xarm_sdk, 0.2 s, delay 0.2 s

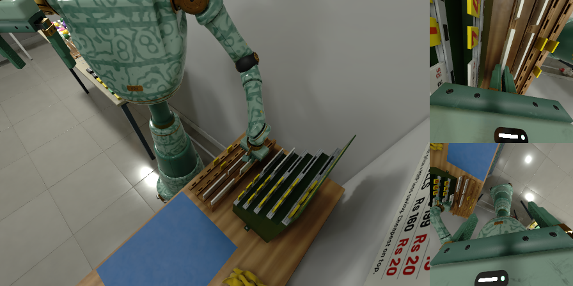R 342 -65 714, 0 0 -100, 0 -100 0, 110. L 277 461 185, 1 0 -100, -67 -74 -1, 5. Base. Camera 728 337 959, -57 -4 -82, -3 100 -3
right.set_servo_cartesian([341.5, -64.8, 714.5, -180.0, 0.1, 0.0])
right.set_gripper_position(850)
left.set_servo_cartesian([276.9, 461.3, 185.0, -179.6, -0.1, -42.1])
left.set_gripper_position(37)
base.move(0.0, 0.0, 0.0)

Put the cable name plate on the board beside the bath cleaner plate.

right.set_servo_cartesian([341.8, -64.5, 714.5, -180.0, 0.0, 0.0])
left.set_servo_cartesian([294.9, 519.2, 262.2, -180.0, -0.1, -42.1])
left.set_gripper_position(0)
base.move(0.1, 0.0, 0.0)
